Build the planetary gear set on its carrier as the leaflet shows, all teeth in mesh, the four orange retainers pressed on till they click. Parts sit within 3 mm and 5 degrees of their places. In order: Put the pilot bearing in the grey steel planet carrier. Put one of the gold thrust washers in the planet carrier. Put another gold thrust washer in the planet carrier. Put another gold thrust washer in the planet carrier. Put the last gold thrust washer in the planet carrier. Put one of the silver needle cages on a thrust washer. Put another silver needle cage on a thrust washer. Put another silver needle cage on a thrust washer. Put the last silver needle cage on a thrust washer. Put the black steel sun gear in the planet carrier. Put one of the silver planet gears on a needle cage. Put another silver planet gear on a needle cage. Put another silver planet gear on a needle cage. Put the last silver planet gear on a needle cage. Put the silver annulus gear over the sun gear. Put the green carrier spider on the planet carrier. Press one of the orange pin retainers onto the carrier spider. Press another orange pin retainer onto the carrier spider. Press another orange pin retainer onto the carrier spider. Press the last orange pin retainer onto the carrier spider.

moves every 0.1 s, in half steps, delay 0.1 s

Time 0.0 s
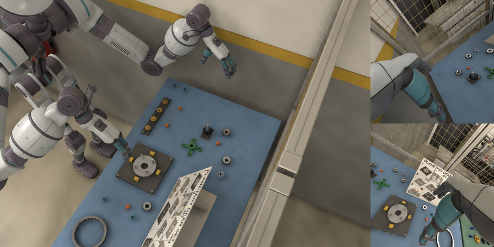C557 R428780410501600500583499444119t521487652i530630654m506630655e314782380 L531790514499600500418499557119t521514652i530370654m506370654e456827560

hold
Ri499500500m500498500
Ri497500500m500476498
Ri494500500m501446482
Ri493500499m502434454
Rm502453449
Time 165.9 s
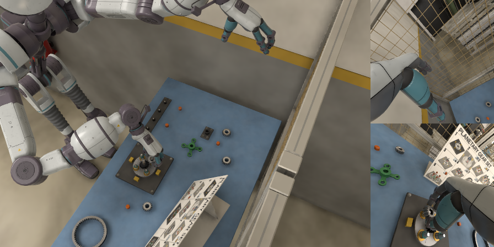C557 R459839426490599491571500429032t521527653i534581655m509578654e344802394 L546694453515598510410509543119t521514652i530370654m506370654e465716530

R500500500500502500500
R502500500500504500500
R502504500500504500500
R502508500
R500510500t504516497i498489497
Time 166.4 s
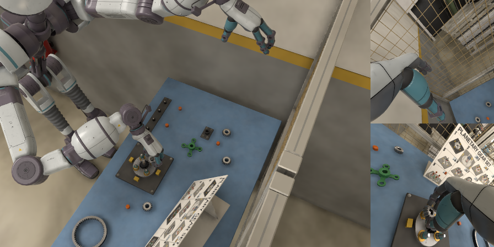C557 R459839426490599491569500428032t520527653i534581655m509578654e345802394 L546694453515598510410509543119t521514652i530370654m506370654e465716530

R500510500
R498512500
R498516500
R500500500
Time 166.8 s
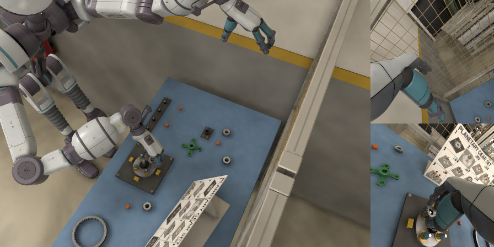C557 R459840426490599491569500428032t521527653i534581655m509578654e345803395 L545693453515598510410509543119t521514652i530370654m506370654e465716530

hold
hold
hold
hold
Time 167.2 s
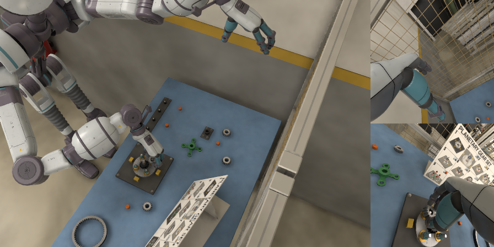C557 R460840426490599491569500428032t522527653i534581655m509578654e345803395 L546694453515598510410509543119t521514652i530370654m506370654e465717530

hold
hold
R500498500
R500496500
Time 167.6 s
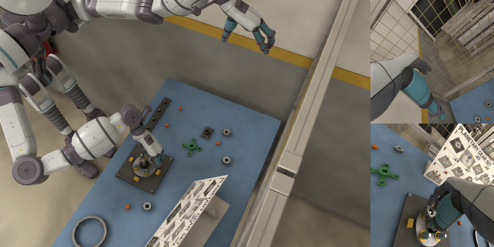C557 R459840426490599491569500428032t522527653i534581655m509578654e345803395 L546694453515598510410509543119t521514652i530370654m506370654e465717530

R500492500
R500490500
hold
hold
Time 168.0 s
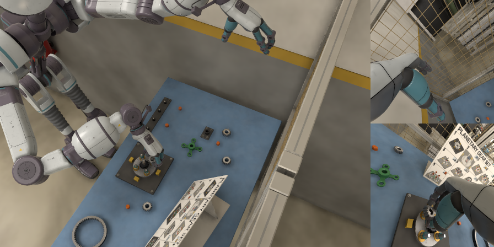C557 R459839426490599491569500428032t522527653i534581655m509578654e345802394 L546694453515598510410509543119t521514652i530370654m506370654e465716530

hold
R500500500500502500500
R498500500500506502500
R496502500500512502500
R498506500500514500500
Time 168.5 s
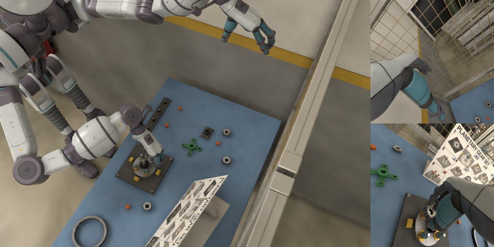C557 R459839426489599491567501426032t522527653i534581655m509578654e346802395 L546694453515598510410509543119t521514652i530370654m506370654e465717530

R498510500498514500500
R500512500
R500512500
R500516500
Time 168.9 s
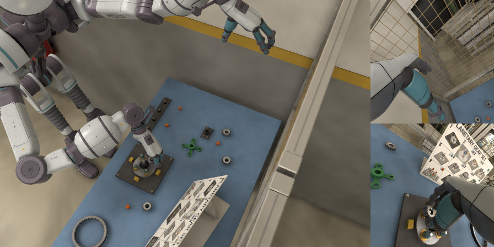C557 R459840425489599491561500421032t522527653i534581655m509578654e347804396 L546694453515598510410509543119t521514652i530370654m506370654e465717530

R500500500
Rt502516497m500497500
hold
hold
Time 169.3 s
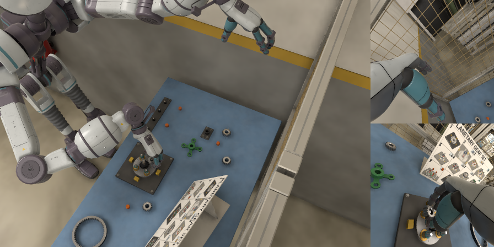C557 R459840425489599491562500421032t521527653i534581655m509578654e348804396 L546694453515598510410509543119t521514652i530370654m506370654e465717530

hold
hold
hold
R500498500498500502500
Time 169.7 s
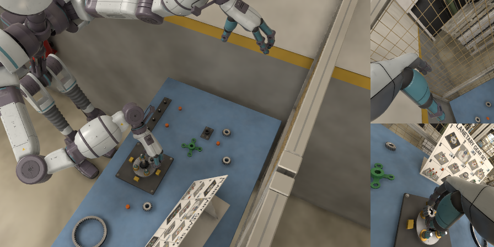C557 R459840425489599491562500421032t521527653i534581655m509578655e348804396 L545693453515598510410509543119t521514652i530370654m506370654e465717530

R500496502494500504500
R500494504490498504500
R502494504484496506500
R502496504480496508500
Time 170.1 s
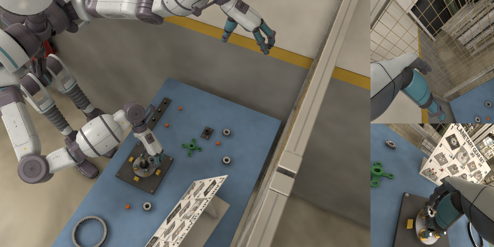C557 R459840425487598486562497422032t521527653i534581655m509578655e349803397 L546694453515598510410509543119t521514652i530370654m506370654e465717530

R502500506478496510500
R502502506480496510500
R502502506482496508500
R502500504486496506500
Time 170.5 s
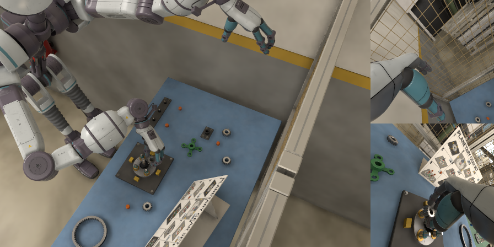C557 R459839426481594472565490424032t521527653i534581655m509578655e354801398 L546694453515598510410509543119t521514652i530370654m506370654e465717530

R500502504490498504500
hold
hold
Rt504516497i498488496m500496498
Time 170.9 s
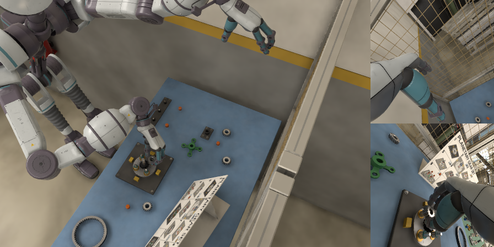C557 R459840426479592466566487426032t521527653i534581655m509578655e357801399 L546694453515598510410509543119t521514652i530370654m506370654e465717530

hold
hold
R500500500498500500500
R502502500496500500500
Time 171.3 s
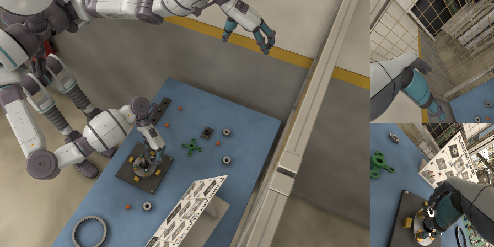C557 R459840426479592466566487426032t522527653i534581655m509577654e357801399 L546694453515598510410509543119t521514652i530370654m506370654e465717530

R502506500496500500500
R502506500
R500508500e500496498
R500508500
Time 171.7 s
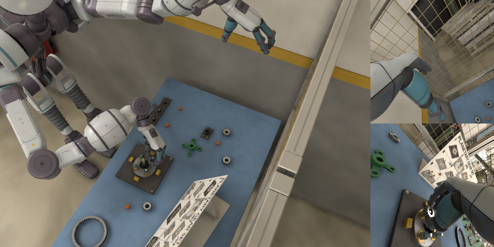C557 R459841426479591464566486426032t522527653i534581655m509577654e358801400 L546694453515598510410509543119t521514652i530370654m506370654e465717530

R500510500
R500512500
R500514500
R500512500
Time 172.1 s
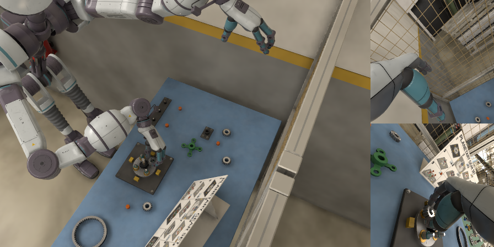C557 R459843426479591464566486426032t522527653i534581654m509577654e358801400 L546694453515598510410509543119t521514652i530370654m506370654e465717530

R500512500
R500512500
R500510498
R500510498
